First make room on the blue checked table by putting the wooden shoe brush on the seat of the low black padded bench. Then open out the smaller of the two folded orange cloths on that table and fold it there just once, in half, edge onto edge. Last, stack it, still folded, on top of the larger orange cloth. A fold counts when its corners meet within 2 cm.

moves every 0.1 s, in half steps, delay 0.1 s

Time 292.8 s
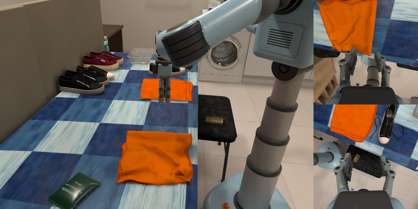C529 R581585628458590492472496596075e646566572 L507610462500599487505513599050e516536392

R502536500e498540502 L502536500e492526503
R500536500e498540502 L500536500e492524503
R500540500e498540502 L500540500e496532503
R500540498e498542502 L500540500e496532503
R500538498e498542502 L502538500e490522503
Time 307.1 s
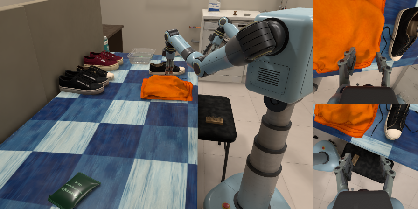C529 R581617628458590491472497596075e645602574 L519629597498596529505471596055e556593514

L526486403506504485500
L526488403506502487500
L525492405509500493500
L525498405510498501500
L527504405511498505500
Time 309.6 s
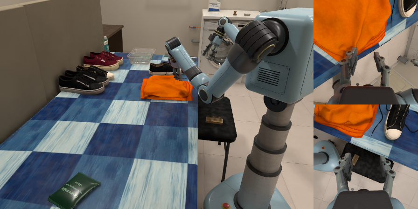C529 R581617628458590491473496596075e645602574 L535630575526588539548453574046e562616493

L507506562492532513500
L507508562492532513500
L507508562492530513500
L507508562490530514500
L507508562492530515500
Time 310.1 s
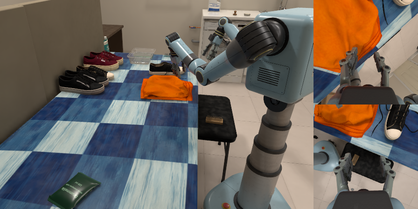C529 R581617628458590491473496596075e645602574 L536632591526594523572465560046e559600509

L507508560492530513500
L505506552494526511500
L504500530497516508500
L501498510
hold
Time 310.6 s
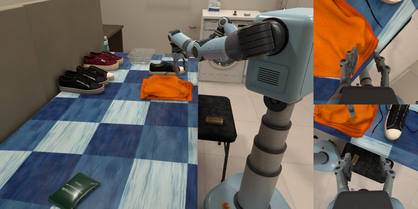C529 R581617628458590491473496596075e645602574 L538634603521597512586476544046e554576522

hold
L494518515509496505493
L490534528518494510500
L488542532522494511500
L488538532524494511500
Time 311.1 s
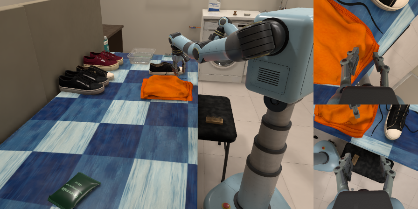C529 R581617628458590491473496596075e645602574 L536639607516597520586476545039e555578521

L493536523518494510500
L496532513511496506500
L499528504509498507500
L498526500507498507500
L500516500
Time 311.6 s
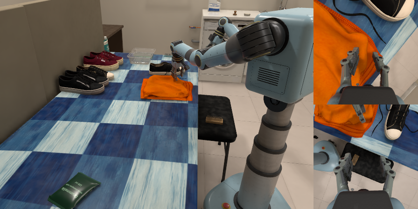C529 R581617628458590491472496596075e645602574 L535648611508594532586477545039e558585519

hold
hold
hold
L502506500
L502512500
hold
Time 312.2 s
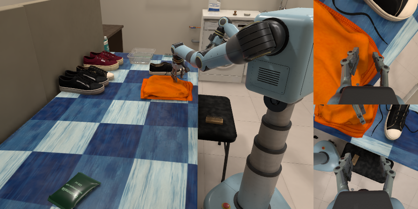C529 R581617628458590491472496596075e645602574 L535650611507594533586478545039e559587518

L500502498
L500500498
hold
L500500500
L500506500
L500512500
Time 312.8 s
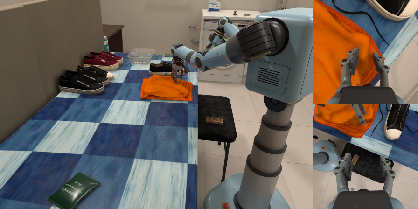C529 R581617628458590491472496596075e645602574 L535651611507594533586478545039e559587518

hold
hold
hold
L495506495500500500461
L489508492
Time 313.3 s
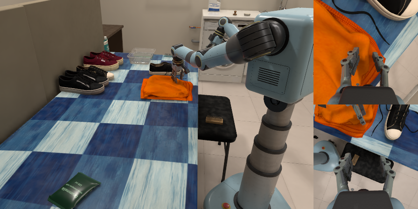C529 R581617628458590491472496596075e645602574 L535652611507594533586478545038e558586518

L484508490
L485506492502500498500
L491506495
hold
hold
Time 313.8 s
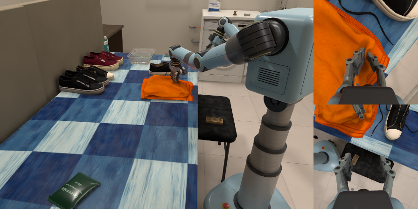C529 R581617628458590491472496596075e645602574 L531653610507594534586477545005e556587517

hold
hold
L501486496503500490500
L503470493507502477500
L505464493510502470500
L503466495514500470500
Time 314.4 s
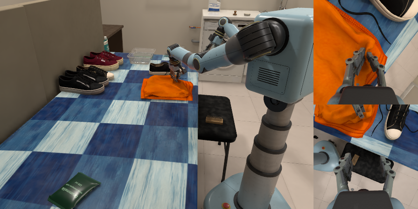C529 R581617628458590491472497596075e645602574 L532650609514592536585470544005e555589516

L505470495516500467500
L505474495517502465500
L505476495517502465500
L505478493517500467500
L501486496511500478500
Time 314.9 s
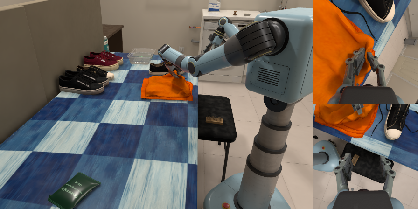C529 R581617628458590491472496596075e645602574 L533643608540579547572441537005e548591511

L500494498505500491500
L500496500
hold
hold
hold
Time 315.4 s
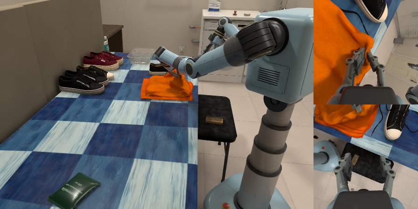C529 R581617628458590491472496596075e645602574 L533641607547572551566433534005e546592510

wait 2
L503510506504496499500
L506520511508494501500
L506526511508492501500
L505524509506494501500
L505522505504496501500
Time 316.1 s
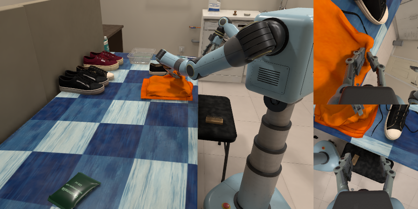C529 R581617628458590491472496596075e645602574 L534644609545571555565432534005e548594509

L503520506503496504500
L503520506503496504500
L503518506503496504500
L502510502
hold
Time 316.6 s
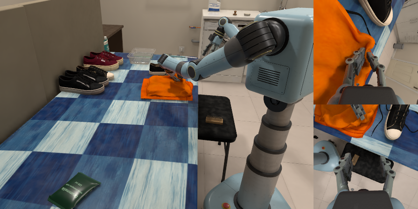C529 R581617628458590491472496596075e645602574 L535650611541570559566433534005e549595509

L502500500
hold
hold
hold
L500498498500500500527
hold
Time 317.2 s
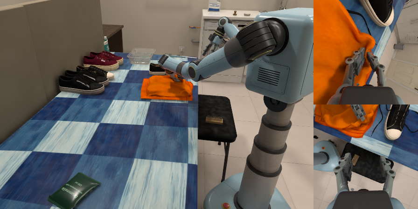C529 R581617628458590491472496596075e645602574 L535651611540570559566433535005e549596509

hold
hold
hold
hold
hold
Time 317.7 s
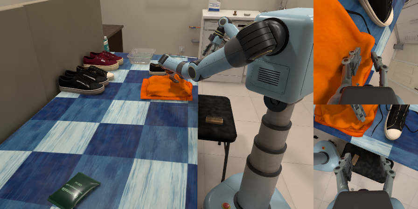C529 R581617628458590491473496596075e645602574 L535650611540570559566433535031e549596509

hold
hold
L498492498497502505500
L495484495491504507500
L493478495489506510500
L491476493487506510500
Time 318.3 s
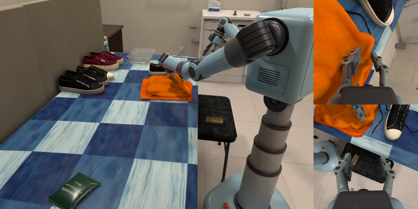C529 R581617628458590491472496596075e645602574 L534649611539573557568436536031e549595509

L486468488486504512500
L483464480484504512500
L482460474484506512500
L480456475482506513500
L478456475482506513500
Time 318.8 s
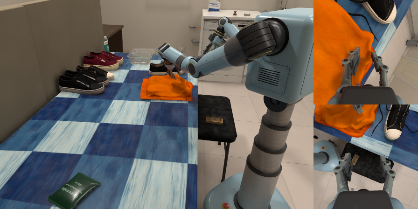C529 R581617628458590491472496596075e645602574 L531642607534582546575447540032e549592511

L480460477484506512500
L490476485489504508500
L497490494
hold
hold
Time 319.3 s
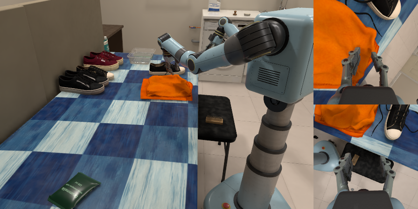C529 R581617628458590491472496596075e645602574 L527634602528590534581459542032e549589513

L504506514506510511500
L508514529509518523500
L511520537512520527500
L511518537512520529500
L509518535512522529500
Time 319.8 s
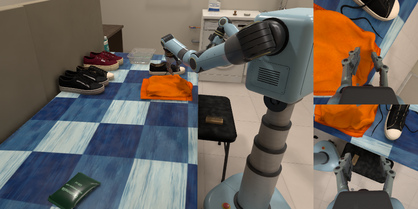C529 R581617628458590491473496596075e645602574 L528636607520591536589468532032e552587515

L509518535512520529500
L508522529512518525500
L507524521509514519500
L504524514506508511500
L503524508505502505500
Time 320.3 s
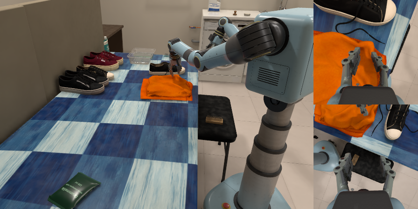C529 R581617628458590491472496596075e645602574 L530642615507591542598487514032e557587518

L501524504503500504500
L500526500
L500524500503500504500
L500524498
L500514500
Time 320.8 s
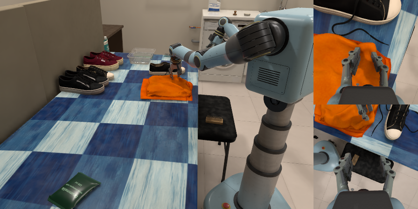C529 R581617628458590491473496596075e645602574 L530649616504590544599490512032e557587518

hold
hold
hold
L492476487490500501500
L484452474478500501500
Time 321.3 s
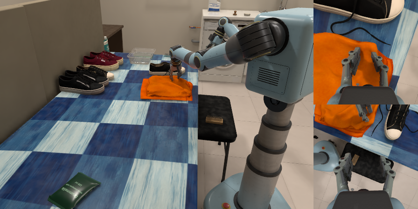C529 R581617628458590491472496596075e645602574 L530651616503590544599491512032e557586518

L473440455472500502500
L465448438472502502500
L459458427474504502500
L457464423474506502500
L454468420474506504500
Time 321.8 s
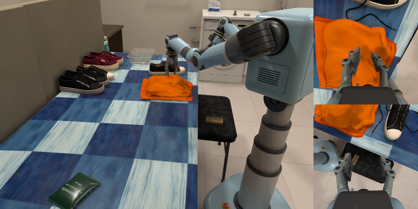C529 R581617628458590491472497596075e645602574 L522638602502597523599495512032e554585517

L456468419476506501500
L454472418476506501500
L454478418476506503500
L454486418486506504500
L454492418499506504500
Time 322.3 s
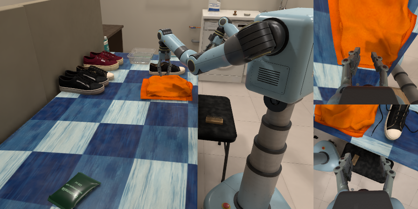C529 R581617628458590491472497596075e645602574 L511631583500600504600499508032e549589513

L451500416507506503500
L452508418511506505500
L452510420511506505500
L454510420511506505500
L452510420511506505500
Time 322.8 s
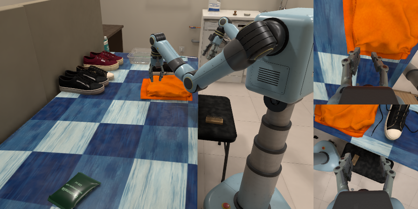C529 R581617628458590491472497596075e645602574 L497631561496599512600504502032e544605497

L454512422511506505500
L459510429508506503500
L465508440508504503500
L479504465
L494502487
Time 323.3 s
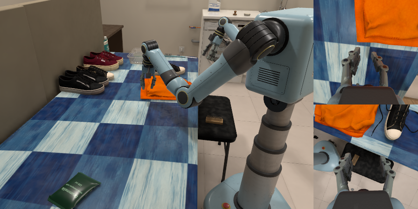C529 R581617628458590491472497596075e645602574 L487634544493598521600507498032e535613476

hold
hold
L526498498504502501523
L552498498508504501500
L575498499512506500500
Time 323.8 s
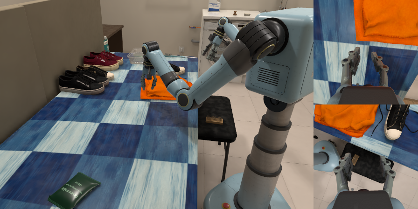C529 R581617628458590491472497596075e645602574 L490634542493597523600508497035e535614473

L585498500514506500500
L587500500514506500500
L589502501514506500500
L590506505511508494500
L590510507510510486500
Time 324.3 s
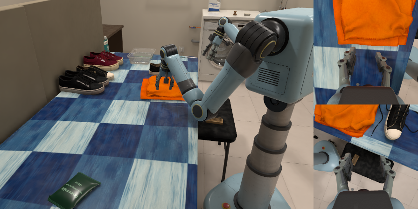C529 R581617628458590491472497596075e645602574 L512634542494593536599509493055e551624468

L588514509507510479500
L590518509506512473500
L591520511506512471500
L587520514506512471500
L578518511504510475500
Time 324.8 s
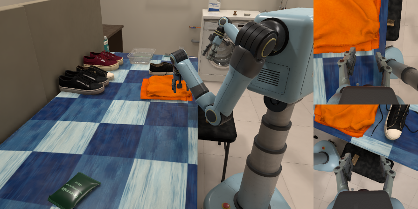C529 R581617628458590491472496596075e645602574 L535638545516590541598490484055e566628467

L564516509503508479500
L539510504502506488500
hold
hold
L500498500
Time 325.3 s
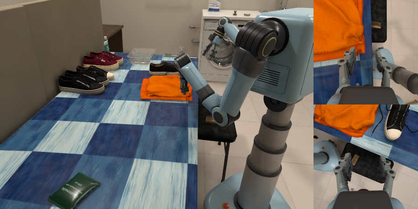C529 R581617628458590491472496596075e645602574 L546641547528586542595479478055e574629468

L496498501500500500505
L476496499497498507500
L449492499494496517500
L429488498493496523500
L419488498492496527500
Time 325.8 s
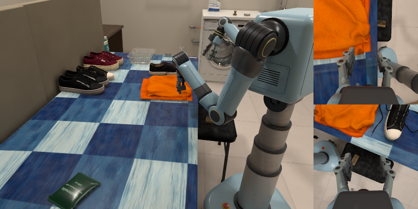C529 R581617628458590491473496596075e645602574 L539640547521589540597486480060e570628469

L413488498490494530500
L413490500490494532500
L415496502490494530500
L418502504488496526500
L424508505484496518500
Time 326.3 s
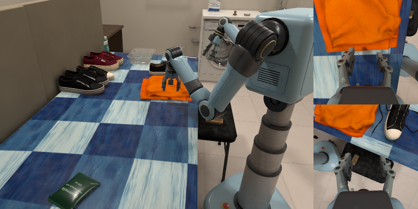C529 R581617628458590491473496596075e645602574 L517638547496595532598509485060e560625473

L430512508482498513500
L437516509481498509500
L439520509481498507500
L439524509481498507500
L439524511481498507500
